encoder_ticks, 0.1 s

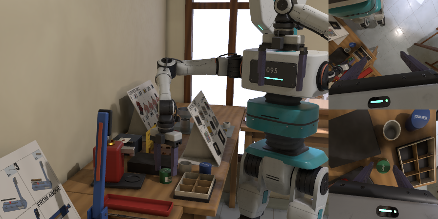R joints 90 45 -112 93 -91 68 -136, 481 -256 850, -1 0 -100, -6 100 0, 74. L joints 117 35 -72 105 -58 114 -99, 345 142 1232, 0 0 -100, 0 100 0, 128. Torso joints 409. Base. Camera 1550 780 1457, -69 -68 -23, -70 71 1
3067,2563,772,3102,1014,2818,502,74,3374,2448,1232,3240,1392,3350,916,128,409,0,0,2048

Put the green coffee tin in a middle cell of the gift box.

3059,2562,770,3098,1007,2810,503,74,3374,2448,1232,3240,1392,3350,916,128,409,0,0,2048
